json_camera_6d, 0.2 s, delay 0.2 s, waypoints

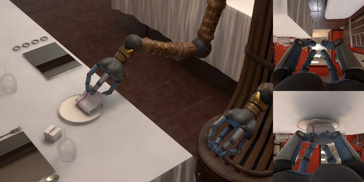R -196 3 2029, -64 77 -3, 9 4 -100, 19, tips 0 -20 178, 19 0 178, 0 19 178, -19 0 178. L 298 214 1672, -68 72 -11, 72 69 10, 30, tips 0 25 179, 25 0 178, 0 -25 179, -25 0 178. Camera 2076, -1 -79 -61
{"right": {"position": [-0.196, 0.003, 2.029], "rotation": [0.762, 0.641, 0.096, 0.090, 0.042, -0.995], "gripper": 0.019, "thumb": [0.000, -0.020, 0.178], "index": [0.019, 0.000, 0.178], "middle": [0.000, 0.019, 0.178], "ring": [-0.019, 0.000, 0.178]}, "left": {"position": [0.298, 0.214, 1.672], "rotation": [-0.143, 0.011, 0.990, 0.716, 0.691, 0.096], "gripper": 0.030, "thumb": [0.000, 0.025, 0.179], "index": [0.025, 0.000, 0.178], "middle": [0.000, -0.025, 0.179], "ring": [-0.025, 0.000, 0.178]}}

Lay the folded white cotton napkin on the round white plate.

{"right": {"position": [-0.188, -0.028, 2.013], "rotation": [0.766, 0.636, 0.096, 0.085, 0.047, -0.995], "gripper": 0.021, "thumb": [0.000, -0.021, 0.179], "index": [0.021, 0.000, 0.179], "middle": [0.000, 0.020, 0.178], "ring": [-0.020, 0.000, 0.178]}, "left": {"position": [0.299, 0.214, 1.672], "rotation": [-0.144, 0.011, 0.990, 0.716, 0.691, 0.096], "gripper": 0.031, "thumb": [0.000, 0.025, 0.179], "index": [0.025, 0.000, 0.178], "middle": [0.000, -0.025, 0.178], "ring": [-0.025, 0.000, 0.178]}}
